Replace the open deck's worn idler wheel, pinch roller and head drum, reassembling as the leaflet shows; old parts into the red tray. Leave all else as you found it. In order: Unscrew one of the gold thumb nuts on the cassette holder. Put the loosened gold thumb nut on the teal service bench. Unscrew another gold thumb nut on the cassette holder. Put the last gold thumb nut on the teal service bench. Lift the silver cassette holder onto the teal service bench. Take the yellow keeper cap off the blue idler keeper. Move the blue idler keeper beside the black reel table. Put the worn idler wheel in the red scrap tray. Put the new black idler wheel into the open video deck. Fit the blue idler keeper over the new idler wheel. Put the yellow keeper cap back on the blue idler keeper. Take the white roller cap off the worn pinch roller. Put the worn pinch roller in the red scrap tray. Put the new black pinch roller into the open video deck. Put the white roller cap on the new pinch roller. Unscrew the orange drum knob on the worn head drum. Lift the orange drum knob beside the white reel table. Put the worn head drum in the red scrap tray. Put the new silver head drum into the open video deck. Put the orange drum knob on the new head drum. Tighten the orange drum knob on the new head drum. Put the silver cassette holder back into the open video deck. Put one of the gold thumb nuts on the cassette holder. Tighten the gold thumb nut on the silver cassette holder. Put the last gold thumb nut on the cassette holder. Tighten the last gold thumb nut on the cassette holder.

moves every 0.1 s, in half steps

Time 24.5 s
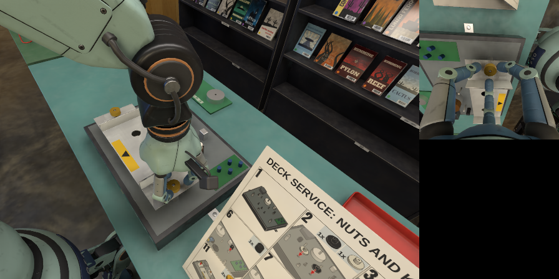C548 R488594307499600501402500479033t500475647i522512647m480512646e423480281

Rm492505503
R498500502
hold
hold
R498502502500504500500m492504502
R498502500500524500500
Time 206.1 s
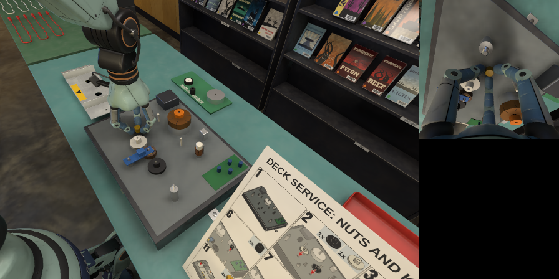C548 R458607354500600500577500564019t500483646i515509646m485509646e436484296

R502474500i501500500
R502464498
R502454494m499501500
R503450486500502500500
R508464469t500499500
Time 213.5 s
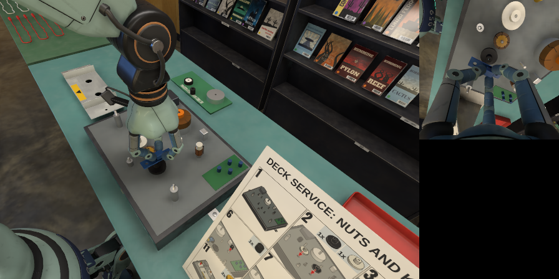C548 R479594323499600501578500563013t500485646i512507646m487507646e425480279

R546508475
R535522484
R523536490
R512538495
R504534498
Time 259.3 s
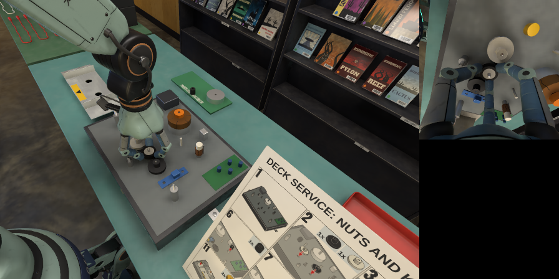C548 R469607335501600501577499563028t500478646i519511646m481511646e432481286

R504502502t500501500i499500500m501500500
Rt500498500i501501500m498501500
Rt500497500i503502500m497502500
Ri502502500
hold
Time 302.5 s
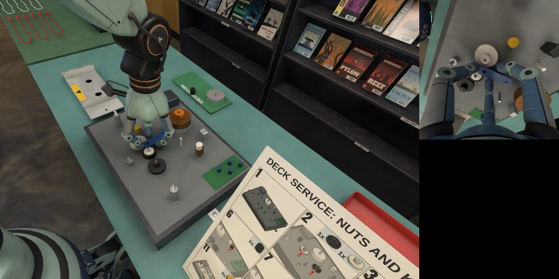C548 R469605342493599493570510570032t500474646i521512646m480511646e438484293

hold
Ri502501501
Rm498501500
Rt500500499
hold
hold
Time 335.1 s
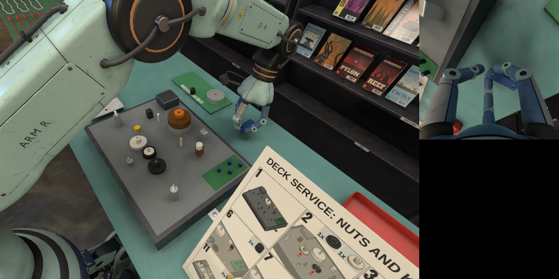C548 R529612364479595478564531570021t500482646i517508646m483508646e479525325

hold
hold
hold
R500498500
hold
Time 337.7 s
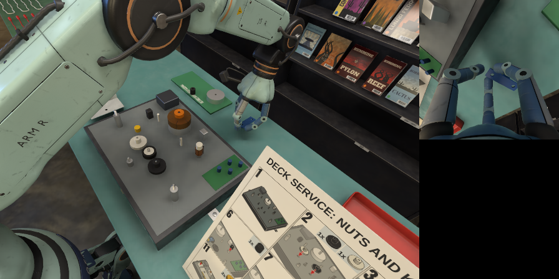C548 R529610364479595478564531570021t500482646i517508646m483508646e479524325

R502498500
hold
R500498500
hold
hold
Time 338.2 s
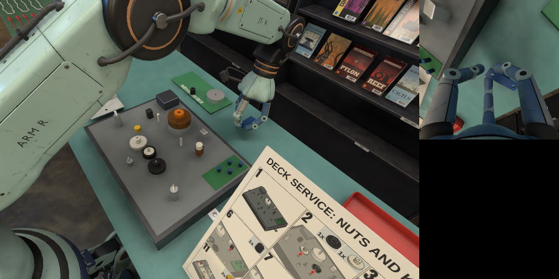C548 R529609364479595478564531570021t500482646i517508646m483508646e479524325

R500498500
hold
R500498500
hold
hold
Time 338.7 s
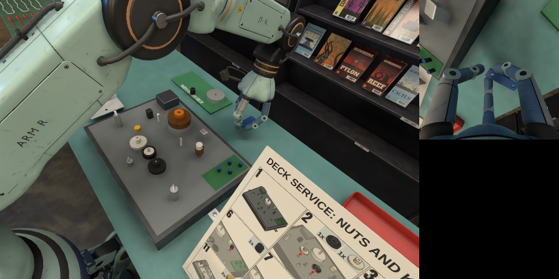C548 R529609364479595478564531570021t500482646i517508646m483508646e479524324

hold
R500500500498494500500
R500500502496490500500
R498500504496488500500
R496500504496486500500
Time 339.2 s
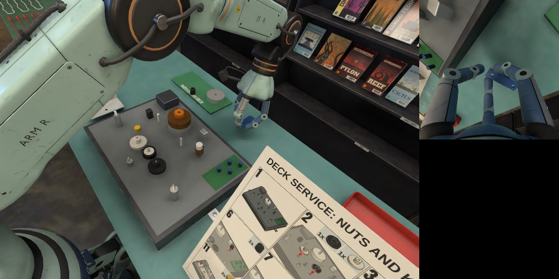C548 R529609365481595474558532574021t500482646i517508646m483508646e479525326

R496500506494484500500
R497498508494484498500
R497498508494482498500
R494496506494482500500
R493498509494480500500
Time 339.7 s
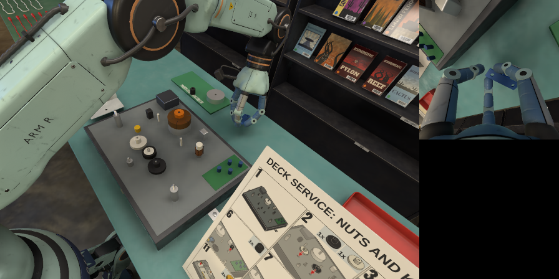C548 R528608366486593466546537581021t500482646i517508646m483508646e477527329

R495498508492480501500
R494498506492480501500
R494498506492478501500
R495498508492476499500
R495500510492476499500
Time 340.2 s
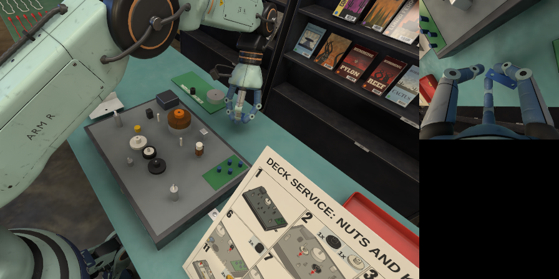C548 R527607368494590457528543586021t500482646i517508646m483508646e475528332

R495500510492476501500
R497500508492478501500
R495500508492476501500
R495498508492476501500
R495498508492476499500
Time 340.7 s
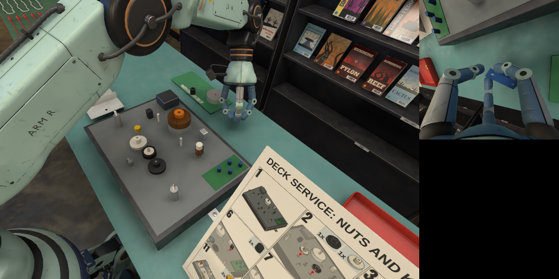C548 R526607370504587450508549587021t500482646i517508646m483508646e472529336

R495500510492476499500
R495502508492476501500
R493502509490476501500
R493502509490476499500
R492502507492476499500
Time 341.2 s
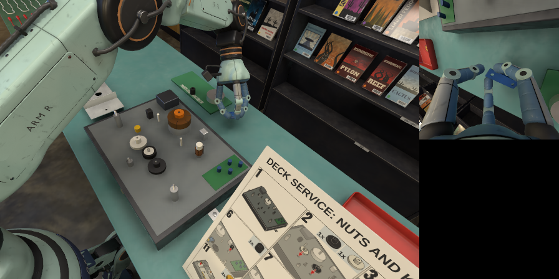C548 R524608373517582445489557582021t500482646i517508646m483508646e468529339

R494502506492476501500
R495500508492476501500
R495502508492478501500
R494502506494480500500
R494504506494480500500
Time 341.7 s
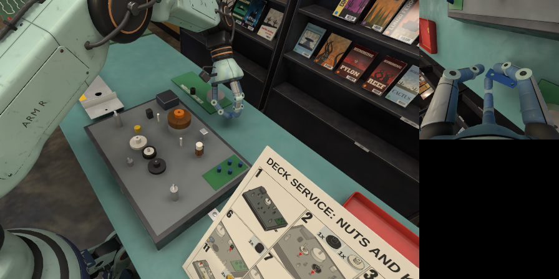C548 R523608374528579445472562574021t500482646i517508646m483508646e464527340

R494504506494480500500
R494504506492480499500
R495504508494482498500
R494504506494482500500
R494504506494484500500
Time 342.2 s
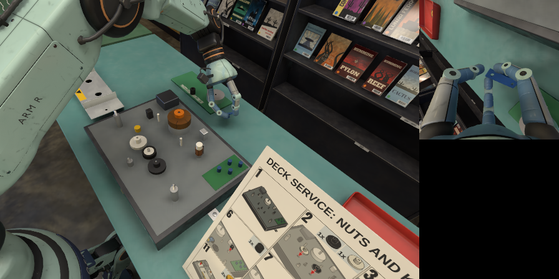C548 R522609376538575446460566563021t500482646i517508646m483508646e461526341

R492504507496486500500
R494504506496486500500
R494504506496488500500
R494504506496492500500
R494504506
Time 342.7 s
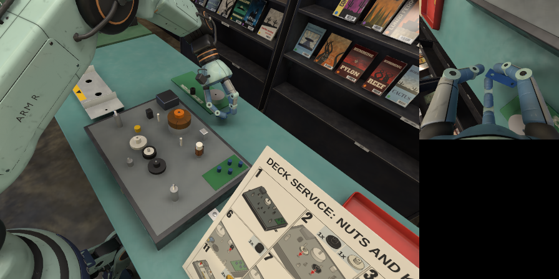C548 R521610378543573447454568556021t500482646i517508646m483508646e459525342

R496504506
R498502504
R498502502
R498500502
R498500502
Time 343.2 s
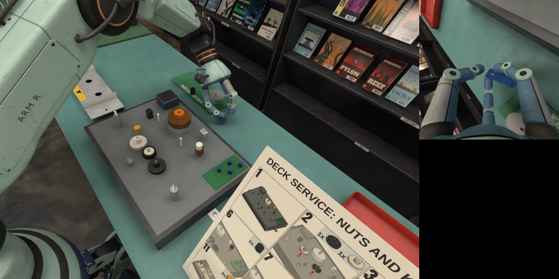C548 R520610379543573447454568557021t500482646i517508646m483508646e459526342

hold
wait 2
R498500502
R496500504
R494500506
R494500506
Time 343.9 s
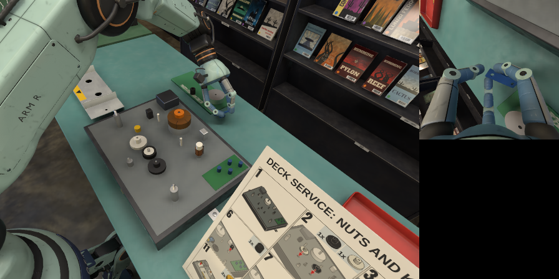C548 R519610380543573447454568557021t500482646i517508646m483508646e458526343

R494500506
R496500506
R494500506
R494498506
R494496504
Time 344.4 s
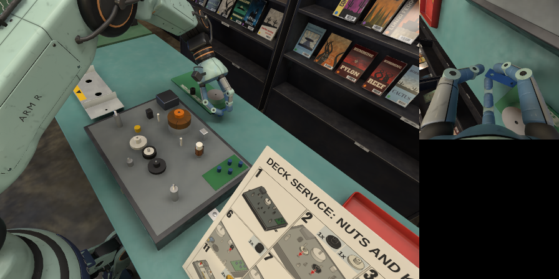C548 R518610382543573447454568557021t500482646i517508646m483508646e458527344

R496496504
R496496504
R496496504
R496496504
R496496506
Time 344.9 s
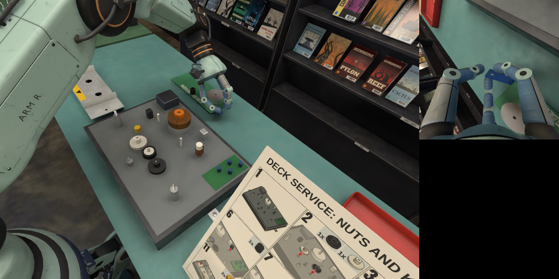C548 R517609383543573447454568557021t500482646i517508646m483508646e457527344

R496496506
R496496504
R496496504
R496496506
R496496506
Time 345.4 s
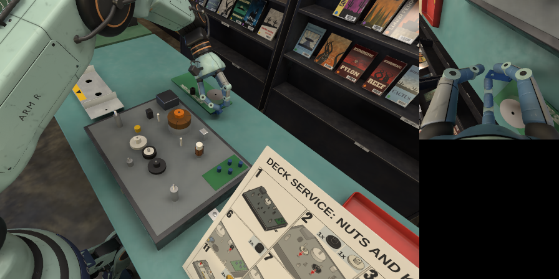C548 R516608384543573447454568557021t500482646i517508646m483508646e457528345

R494496506
R494496506
R496496506
R496496506
R494496506
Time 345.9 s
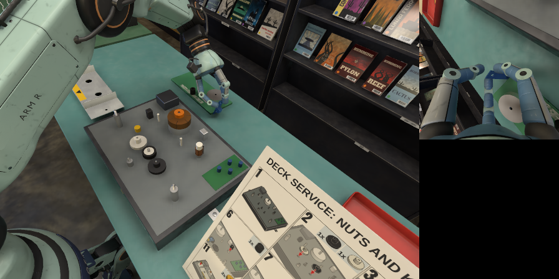C548 R515607386543573447454568557021t500482646i516508646m484508646e456528345

R494498504i498500500m502500500
R494500504
R496500506
R496498506
R496498506
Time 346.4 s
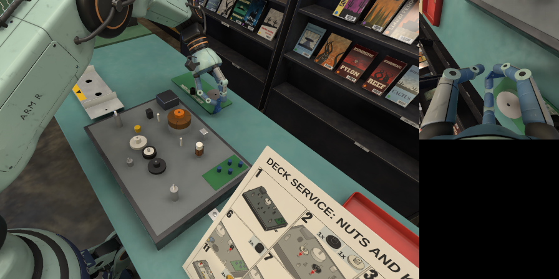C548 R513606388543573447454568557019t500482646i515508646m485508646e455529346

R494500506
R494500506
R494498506
R494498506
R494500506
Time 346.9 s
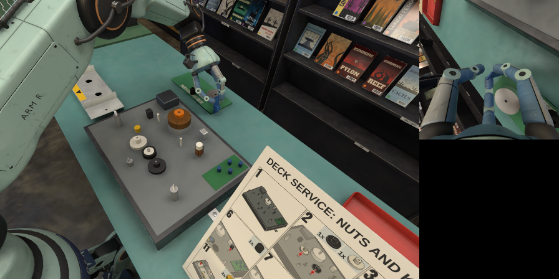C548 R512606389543573447454568557019t500482646i515508646m485508646e455530347

R494500506
R494500506
R494500506
R494500506
R496500504
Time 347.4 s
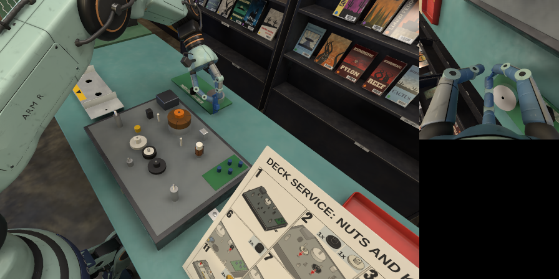C548 R510606391543573447454568557019t500482646i515508646m485508646e454531348

R496502504
R494502506
R494502506
R494502506
R496502506
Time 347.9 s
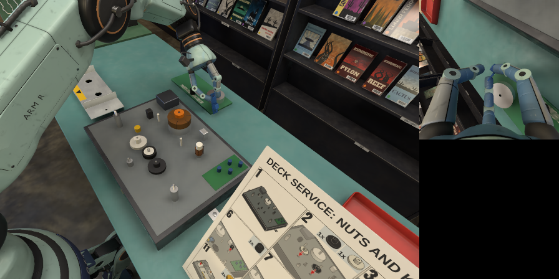C548 R509606393543573447454568557019t500482646i515508646m485508646e453532349

R496500506
R494500506
R494502506
R494502504
R496502502
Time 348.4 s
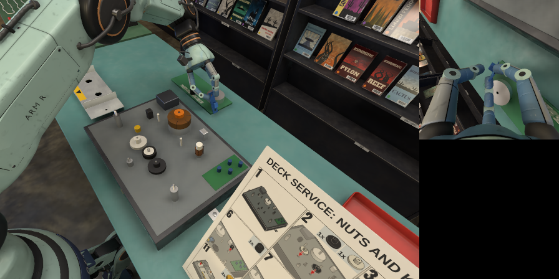C548 R508607394543573447454568557019t500482646i515508646m485508646e453534350

hold
hold
Rt500501500
Rt500499500i499500500m501500500
R498502502
R496504504t500500501
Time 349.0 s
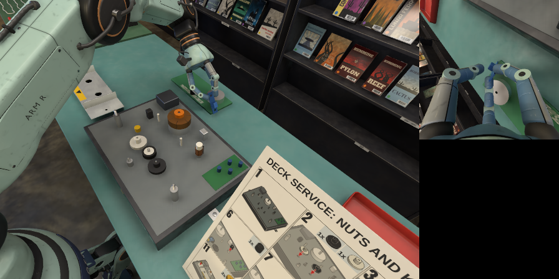C548 R507607395543573447454568557019t500481646i515508646m486508646e452534350

R494504506
R494506506
R494506506t500502500i500501500m500501500
R494508504
R496508504
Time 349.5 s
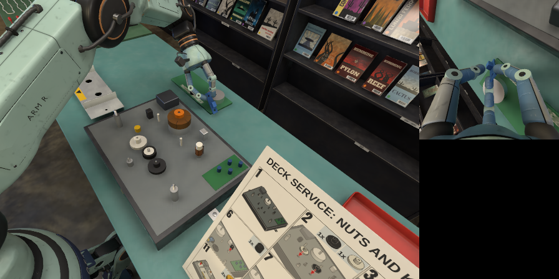C548 R506609396543573447454568557018t500483647i515509647m485509646e452536351

R496508504
R496508506i500499500
R496506506
hold
R498502500
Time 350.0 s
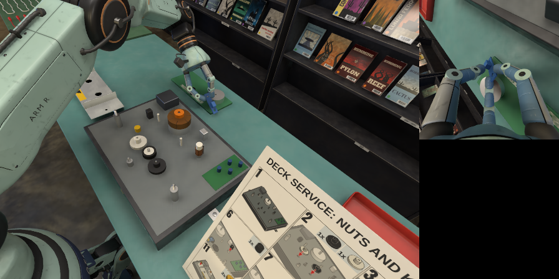C548 R505610397543573447454568557018t500483647i515508647m485509646e451538353

hold
hold
hold
Rt500497500i502501500m498501500
hold
hold
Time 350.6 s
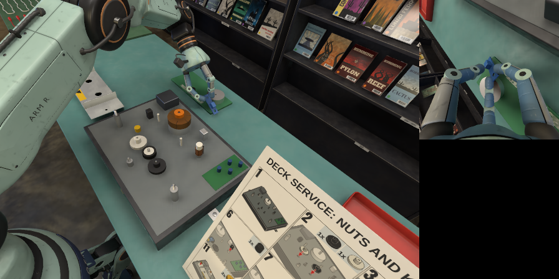C548 R505611397543573447454568557021t500481647i516509647m484510646e451538352

Ri501501500
R500498500t500498500i502502500m497501500
hold
Rm498501500
hold
Rt500497500i502501500m498501500
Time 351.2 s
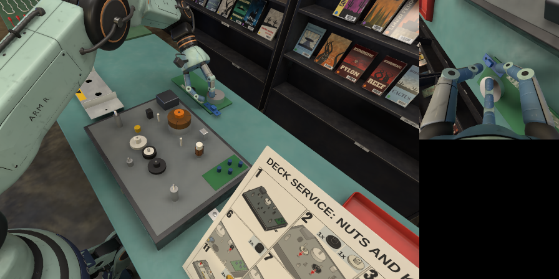C548 R505610397543573447454568557027t500479647i518511647m481511646e451537352

Ri502501500
R500498500t500496500i504502500m496502500
hold
R500498500m498501500
hold
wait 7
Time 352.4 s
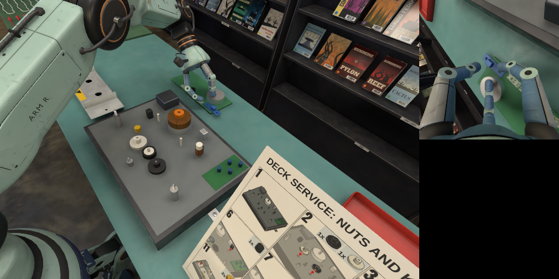C548 R505610397543573447454568557036t500474647i523513647m478513647e451537352

R500498500502500500500
R500496498504500502500
R500494498504500504500
R502494498504500504500
R502494498506502502500
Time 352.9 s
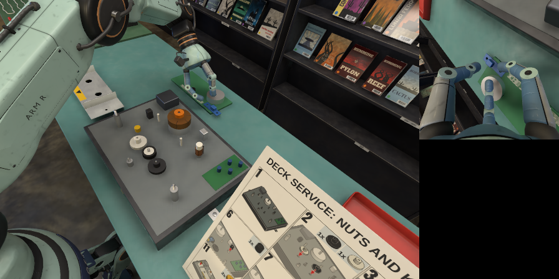C548 R505609397541576450452565559036t500474647i523513647m478513647e452535351

R502492498508506501500
R502490498510508501500
R502490498514508501500
R502492498514510503500
R502492498516514501500
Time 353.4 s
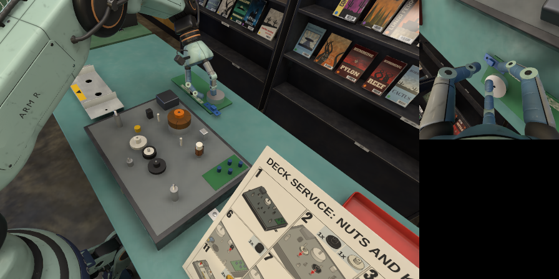C548 R505607397536582455457557570036t500474647i523513647m478513647e453529348

R502496500516514501500t500505500i496497500m504498500
R502496498518516501500
R504496496520520501500t500502500i498499500m502499500
R504498496520524499500t500501499i498499499m502499499
R502498496520526499500t500501500i499500500m501500500
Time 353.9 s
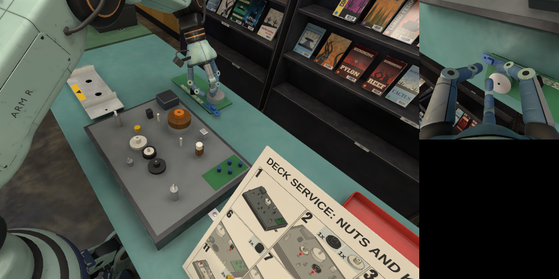C548 R506606396530589464472544585028t500478646i519511646m481511646e454524343

R502500498520526501500t500502500i498499500m501499500
R504500498520528501500
R504500496520530501500m501499500
R504498496520530501500
R504498496518528503500
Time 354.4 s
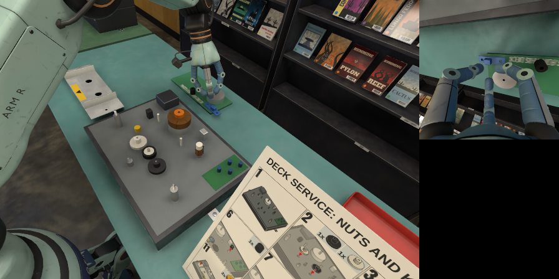C548 R506606396521594475497527596025t500480646i518510647m482510646e456519338

R504500496518530503500
R504500496518532503500
R504498496518530505500
R504498496516530505500
R506500496514532503500
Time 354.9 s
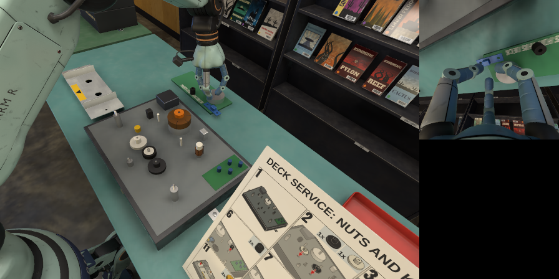C548 R507606395512598485525511596024t500480646i517510647m482510646e458515334

R504500498514532503500
R502498498514530505500
R502500496512532505500
R502502496510532505500
R504500498508530505500
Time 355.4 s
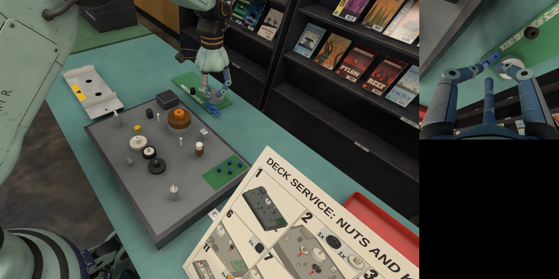C548 R507606394505600494552503585024t500480646i517510647m482510646e460512330

R504498496508530505500
R504500496508532503500
R504500496506532504500
R504500498504532504500
R502500498504532502500
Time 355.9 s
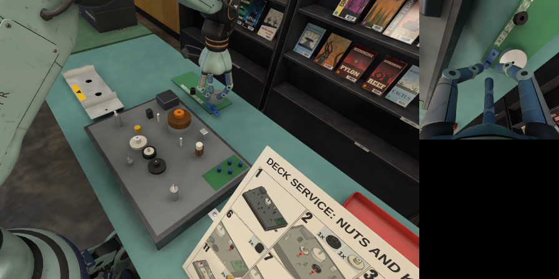C548 R508606393501600499575500566024t500480646i517510647m482510646e461512328

R502500498502532500500
R502500498500532500500
R502502498500532500500
R502500498500530500500
R502498498500532500500
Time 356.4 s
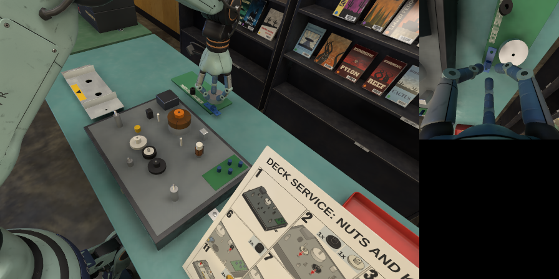C548 R509606393500600499591500541024t500480646i517510647m482510646e462511328

R502500498500532500500
R504502498500532500500
R502502498500532500500
R502504498500532500500
R502504498500532500500
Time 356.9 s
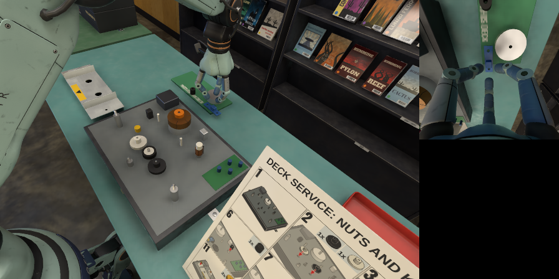C548 R509607392500600499599500511024t500480646i517510647m482510646e462511328

R502504498500530500500
R502504500502532500500
R500504500500532500500
R500506500500530500500
R500506500500532500500
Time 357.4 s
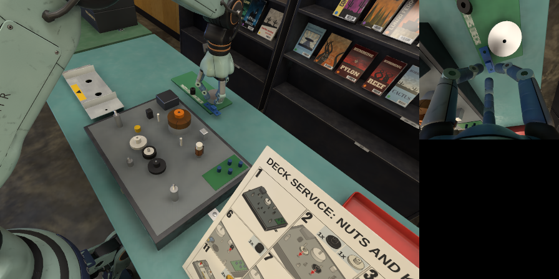C548 R510608392500600500598500481024t500480646i517510647m482510646e462512328

R502506498500532500500
R500506498500532500500
R500508500500532500500
R500508500500530500500
R502506500500530500500
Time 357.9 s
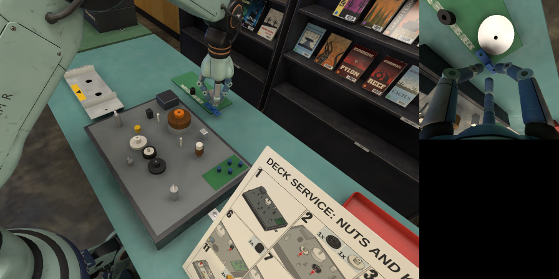C548 R510610392500600499588500453024t500480646i517510647m482510646e463512328

R502506500500530500500
R500506500500528500500
R500508500500526500500
R500508500500522500500
R500506500500520500500
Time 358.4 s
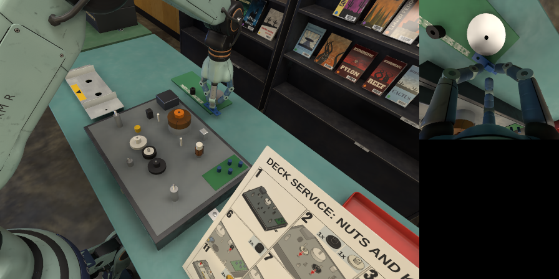C548 R510612392499600499574500433024t500480646i517510647m482510646e463513328

R498504500500518500500
R498504500500514500500
R500504500500512500500
R500504500500510500500
R500504500500508500500
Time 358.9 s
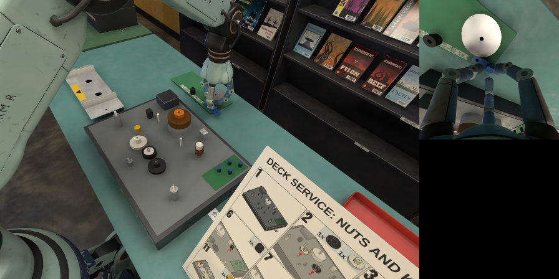C548 R510613392499600500565500424024t500480646i517510647m482510646e463513329

R500502500500506500500
hold
hold
R500500498
R500502498500502500500
R502504498
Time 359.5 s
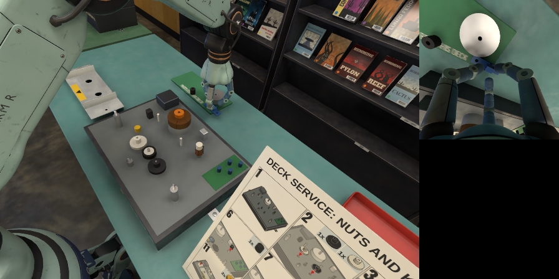C548 R510613392499600500563500422024t500480646i517510647m482510646e464513329

R502506498500502500500
R500506498500502500500
R500506500
R500506500
R500508500
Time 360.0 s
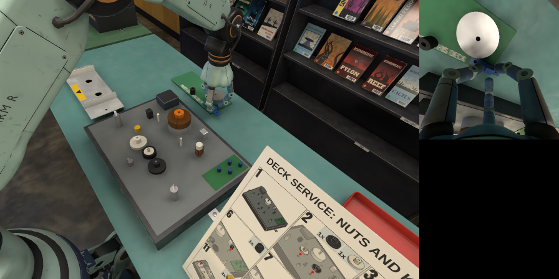C548 R510615391499600500562500422024t500480646i517510647m482510646e464514329

R500506500
R500504500
R500504500
hold
R500502500
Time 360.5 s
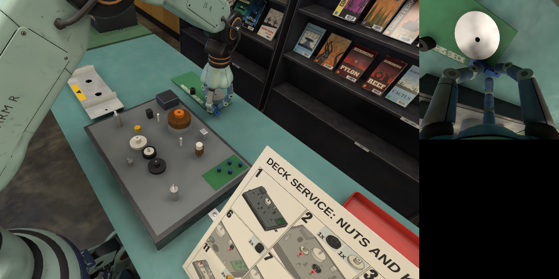C548 R510616391499600500562500422024t500480646i517510647m482510646e464515329

R500502500
hold
R500502500
R500502500
R500502500
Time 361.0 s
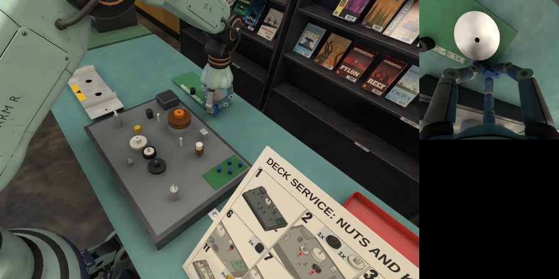C548 R510617391499600500562500422024t500480646i517510647m482510646e464515329

R498502500
R498502500
R500502500
hold
R500500500
Rt500499500
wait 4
Rt500501500i499500500
Rt500502499i497498499m502499499
Rt500505498i493496497m507496497
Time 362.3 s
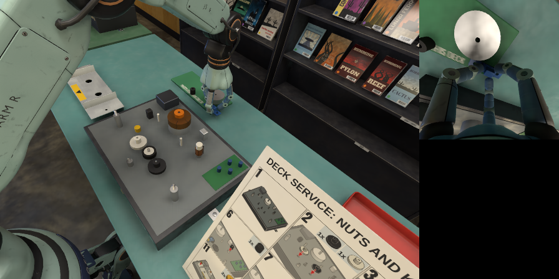C548 R510617391499600500562500422024t500480646i517510646m483510646e464515329

Rt500507497i491494496m510495496
hold
Rt500498501i500501501m499501501
Rt500501500i496499499m502499499
Rt500504498i493497496m506497497
